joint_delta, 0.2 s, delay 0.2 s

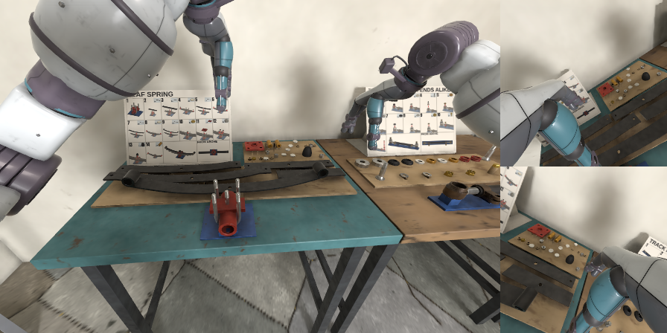R joints 111 61 -49 101 71 -87 35, 795 -373 181, -4 10 -99, 100 -1 -4, 119, tips 21 -13 152, 30 130 154, 6 130 155. L joints 124 23 -49 101 55 -115 56, 766 26 305, 0 0 -100, -100 0 0, 119, tips 21 14 152, 30 -130 154, 6 -130 154. Torso joints 280. Base. Head -4 31. Camera 268 -6 402, 85 -6 -52, -7 -100 0

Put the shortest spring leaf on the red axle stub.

R557469438499475498519500 L499501500501500501501500
